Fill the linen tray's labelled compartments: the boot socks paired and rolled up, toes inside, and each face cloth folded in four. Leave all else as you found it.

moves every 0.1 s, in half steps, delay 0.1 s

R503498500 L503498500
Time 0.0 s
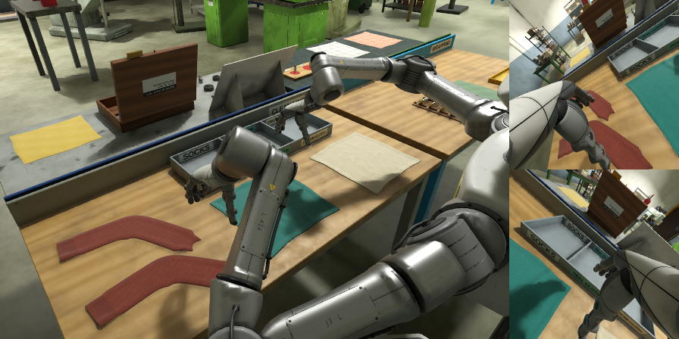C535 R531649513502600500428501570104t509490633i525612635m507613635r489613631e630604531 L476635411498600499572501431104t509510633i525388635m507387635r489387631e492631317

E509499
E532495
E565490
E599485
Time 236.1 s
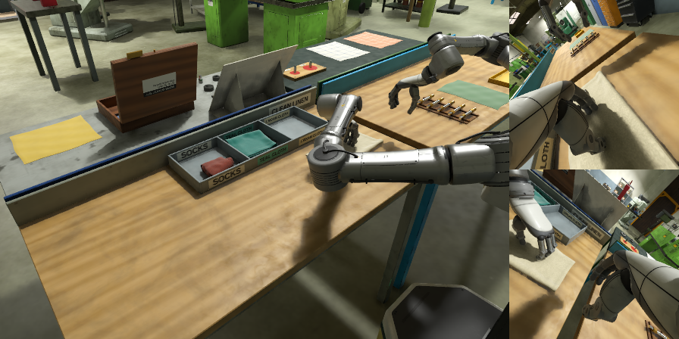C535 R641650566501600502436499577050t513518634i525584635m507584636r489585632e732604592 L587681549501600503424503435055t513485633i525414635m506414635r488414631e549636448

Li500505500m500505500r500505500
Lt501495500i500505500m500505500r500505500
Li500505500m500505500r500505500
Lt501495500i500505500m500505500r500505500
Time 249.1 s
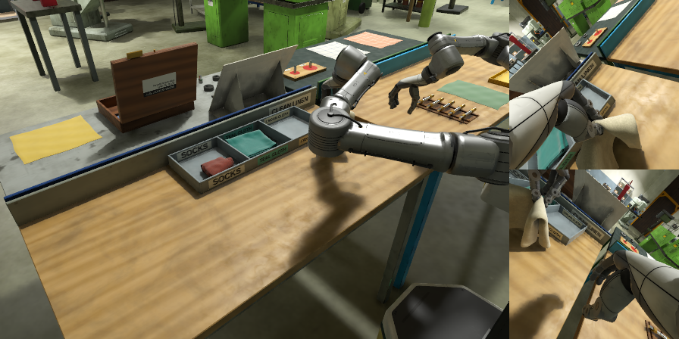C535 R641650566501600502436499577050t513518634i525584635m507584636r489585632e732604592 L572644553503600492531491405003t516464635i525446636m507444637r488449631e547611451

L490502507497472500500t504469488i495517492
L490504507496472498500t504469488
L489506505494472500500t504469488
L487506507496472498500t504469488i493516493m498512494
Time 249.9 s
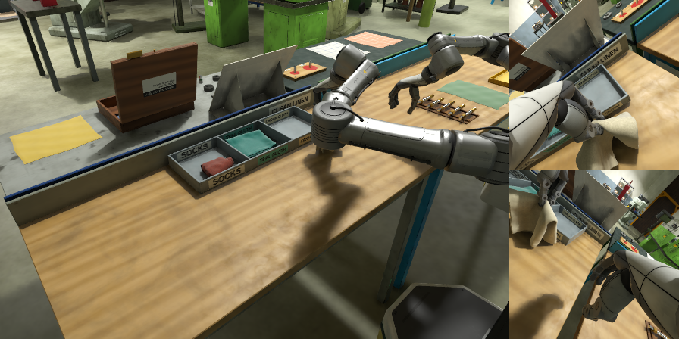C535 R641650566501600502436499577050t513518634i525584635m507584636r489585632e732604592 L567647557509599488564486424002t516464635i529448635m505444637r488449631e550610458

L490514512t504469488
L487518512499500499500t504469488i494516493
L488518514t504469488
L488518514499500499500t504469488
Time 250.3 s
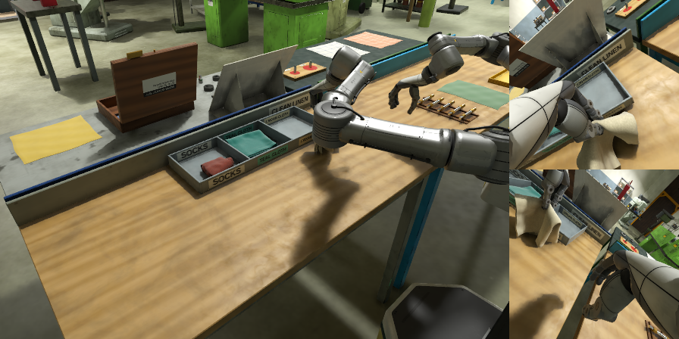C535 R641650566501600502436499577050t513518634i525584635m507584636r489585632e732604592 L564650560510599487565484426002t516464635i527447635m505444637r488449631e551611461

L488518514t504469488
L487516515499500499500t504469488
L487516512t504469488
L487514512t504469488
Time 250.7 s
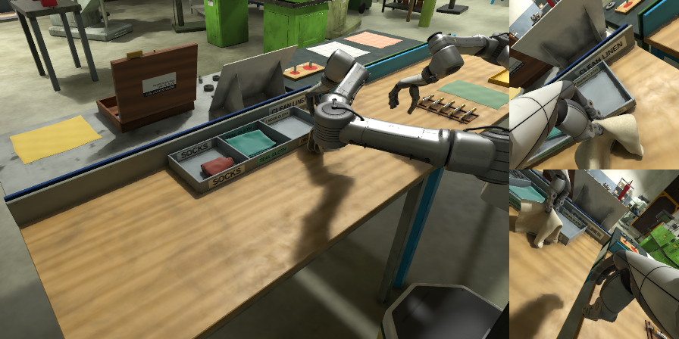C535 R641650566501600502436499577050t513518634i525584635m507584636r489585632e732604592 L562655564511598485565482426002t516464635i527447635m505444637r488449631e552613464

L487512512t504469488
L488510514t504469488
L491508514t504469488
L490508512t504469488
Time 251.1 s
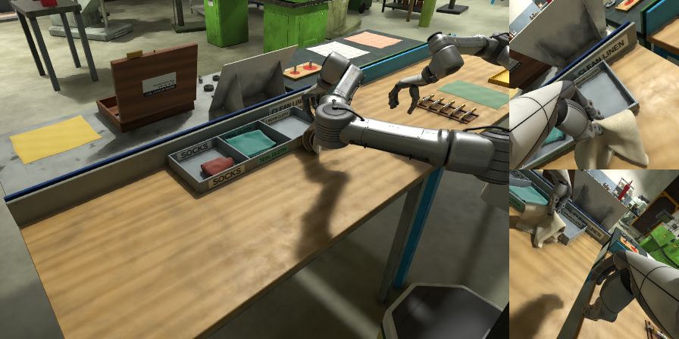C535 R641650566501600502436499577050t513518634i525584635m507584636r489585632e732604592 L559657567511598485565482426002t516464635i527447635m505444637r488449631e553614466

L488508511t504469488
L488508511t504469488
L490506512t504469488
L491506511t504469488
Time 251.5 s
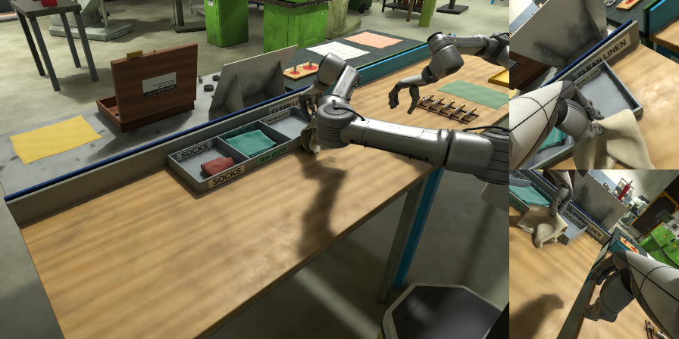C535 R641650566501600502436499577050t513518634i525584635m507584636r489585632e732604592 L557659570511598485565482426002t516464635i527447635m505444637r488449631e555616468

L491506508t504469488
L491504505t504469488
L493504507t504469488
L496502504t504469488
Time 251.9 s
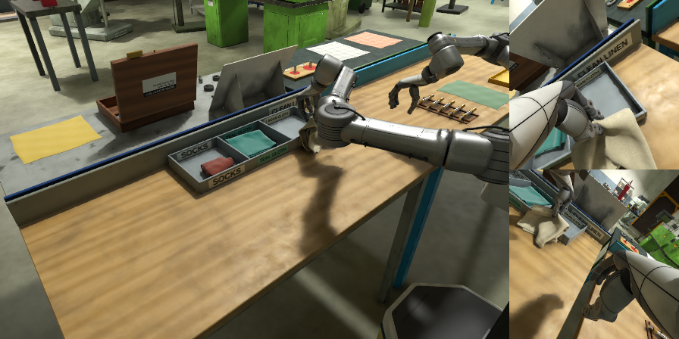C535 R641650566501600502436499577050t513518634i525584635m507584636r489585632e732604592 L555661572511598485565482426002t516464635i527447635m505444637r488449631e556616470

Lt504469488
Lt504469488
Lt504469488
Lt504469488
Lt504469488
L500500500t504469488
L497502503t504469488
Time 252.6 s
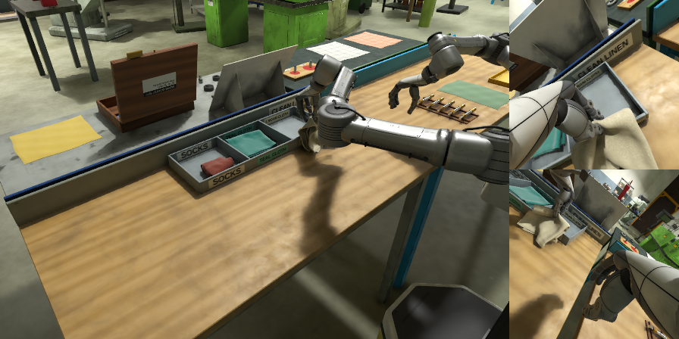C535 R641650566501600502436499577050t513518634i525584635m507584636r489585632e732604592 L554661573511598486565482426002t516464635i527447635m505444637r488449631e556617471

L494506505t504469488
L490508507t504469488
L488510508t504469488
L490510510501498501500t504469488
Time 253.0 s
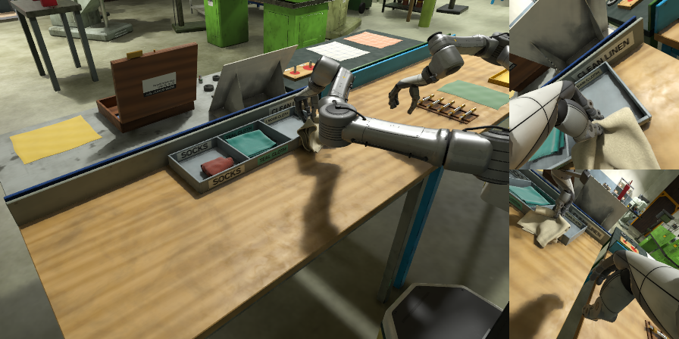C535 R641650566501600502436499577050t513518634i525584635m507584636r489585632e732604592 L553663574511598485565482426002t516464635i527447635m505444637r488449631e557617472

L490510512t504469488
L488512514501500501500t504469488
L487512515503500503500t504469488
L485512517t504469488
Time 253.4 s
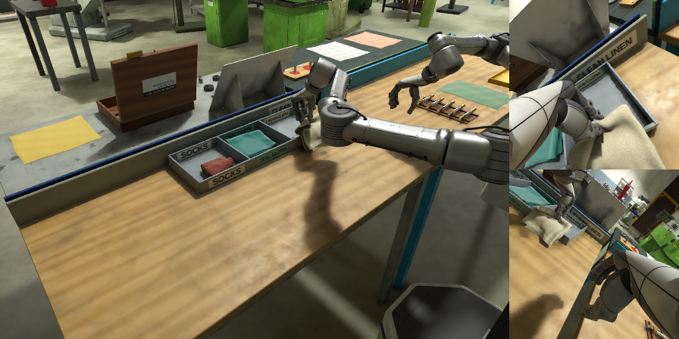C535 R641650566501600502436499577050t513518634i525584635m507584636r489585632e732604592 L550666577511598486565482426002t516464635i527447635m505444637r488449631e559619475

L485512517504500502500t504469488
L484510518t504469488
L484510518504500504500t504469488
L484508521504500504500t504469488
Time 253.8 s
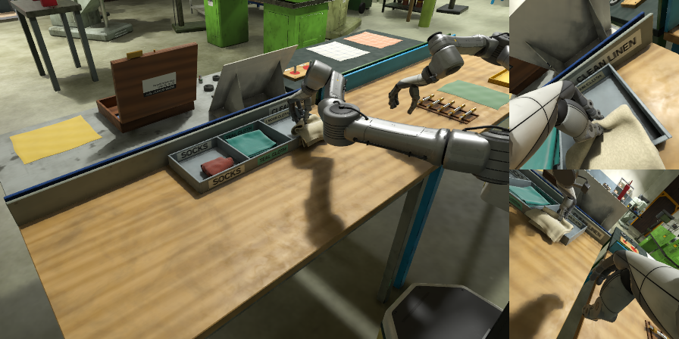C535 R641650566501600502436499577050t513518634i525584635m507584636r489585632e732604592 L547668582510599488565484426002t516464635i527447635m505444637r488449631e561620478

L482508519504500504500t504469488
L482508519504500504500t504469488
L481508518505500506500t504469488
L484506518t504469488
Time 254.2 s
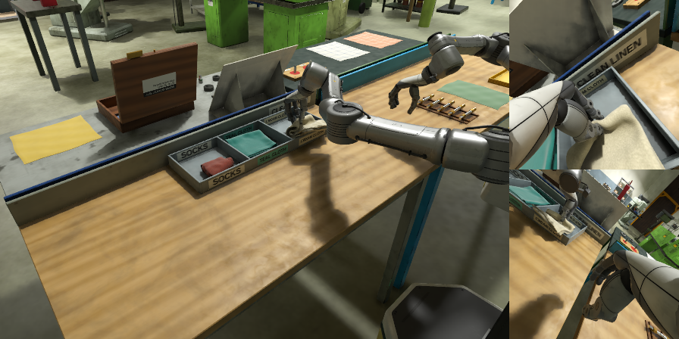C535 R641650566501600502436499577050t513518634i525584635m507584636r489585632e732604592 L543671587507599490566488426002t516464635i527447635m505444637r488449631e565621482

L483504516506500503500t504469488
L484504515507500504500t504469488
L485506514505500506500t504469488
L487504515504500504500t504469488
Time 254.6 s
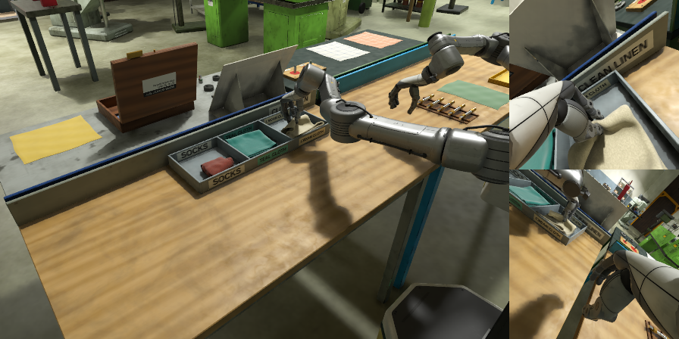C535 R641650566501600502436499577050t513518634i525584635m507584636r489585632e732604592 L539672591504600493566492425002t516464635i527447635m505444637r488449631e568622485

L490502515504500504500t504469488
L491504511504498504500t504469488
L491504508504498504500t504469488
L491504508t504469488
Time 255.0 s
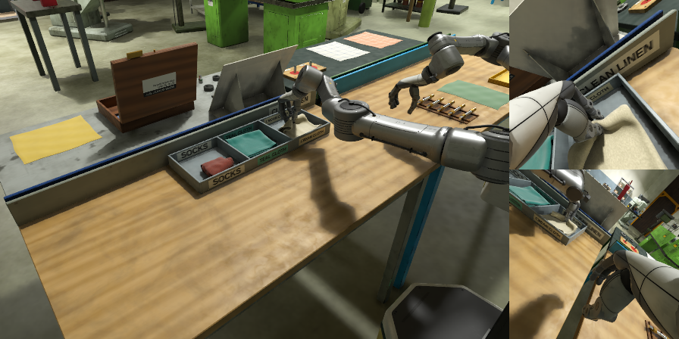C535 R641650566501600502436499577050t513518634i525584635m507584636r489585632e732604592 L537673594502600495566495425002t516464635i527447635m505444637r488449631e571623489

L493502504504500502500t504469488
L497500500t504469488
Lt504469488
L502498496501500501500t504469488
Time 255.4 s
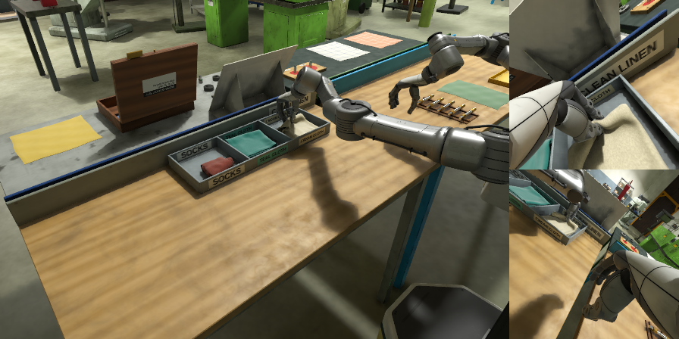C535 R641650566501600501436499577050t513518634i525584635m507584636r489585632e732604592 L535674596501600497566497425002t516464635i527447635m505444637r488449631e573624491

Lt504469488
Lt504469488
Lt504469488
Lt504469488
L502496493t504469488
Lt504469488
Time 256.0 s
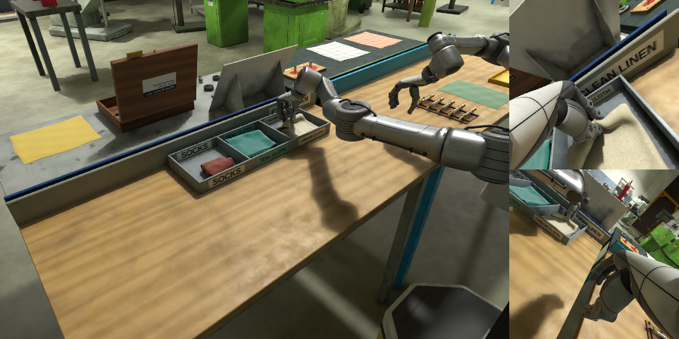C535 R641650566501600501436499577050t513518634i525584635m507584636r489585632e732604592 L535674596501600497566498425002t516464635i527447635m505444637r488449631e573624490

Lt504469488
Lt504469488
Lt504469488
Lt504469488
L500498497t504469488
L497498500t504469488
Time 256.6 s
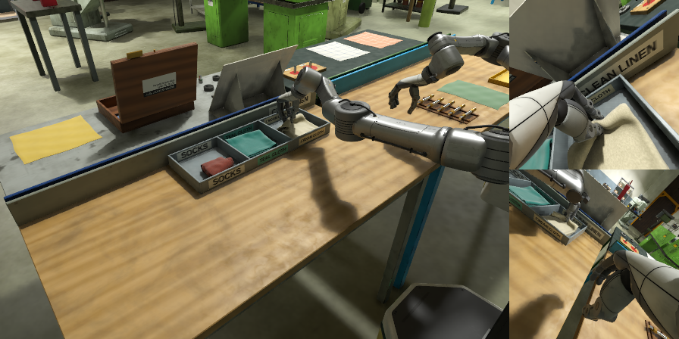C535 R641650566501600501436499577050t513518634i525584635m507584636r489585632e732604592 L535674596501600497566498425002t516464635i527447635m505444637r488449631e573624490

L497498503501500501500t504469488
L496498504t504469488
L496500504501500501500t504469488
L497500503t504469488
